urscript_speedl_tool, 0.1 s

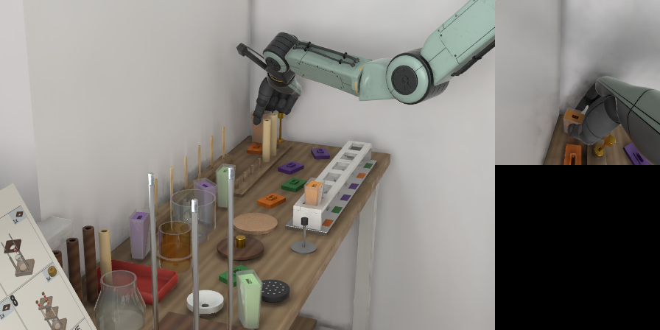R 45 611 1959, -37 90 22, 51 0 86, 11, tips 19 33 148, 21 74 150, 9 52 82, -13 48 73. Base. Camera 681, 0 35 94, 100 -1 0

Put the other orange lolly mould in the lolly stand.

speedl(in_tool([0.011, 0.002, -0.042, 0.00, 0.00, 0.00]), a=5)
rq_move(255)
set_thumb([0.000, 0.000, 0.000])
set_index([0.000, 0.000, 0.000])
set_middle([0.000, 0.000, 0.000])
set_ring([0.000, 0.000, 0.000])
set_base([0.000, 0.000, 0.00])
